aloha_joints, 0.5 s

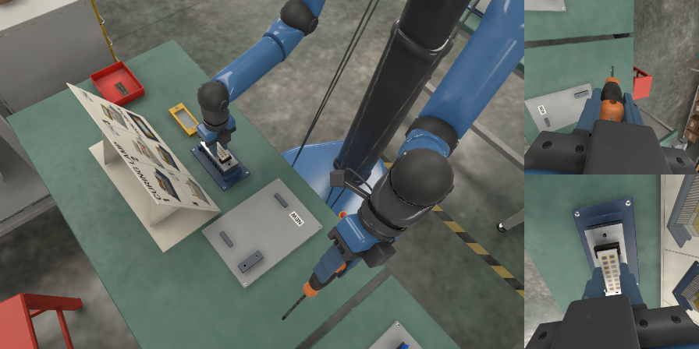R joints -8 15 74 0 -89 -80, 521 -153 901, -1 -1 -100, 100 -4 -1, 25. L joints 13 27 108 7 -106 63, 628 319 1209, 50 0 -87, 83 -29 47, 31. Torso joints 845. Base. Camera 844 347 1824, -35 -34 -88, -76 65 5
[0.231, 0.479, 1.883, 0.115, -1.852, 1.105, 0.33, -0.144, 0.265, 1.285, -0.005, -1.557, -1.389, 0.27, 0.845, 0.000, 0.000, 0.000]

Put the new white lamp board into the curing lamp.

[0.231, 0.478, 1.885, 0.115, -1.852, 1.105, 0.00, -0.146, 0.265, 1.274, -0.005, -1.547, -1.387, 0.24, 0.845, 0.000, 0.000, 0.000]
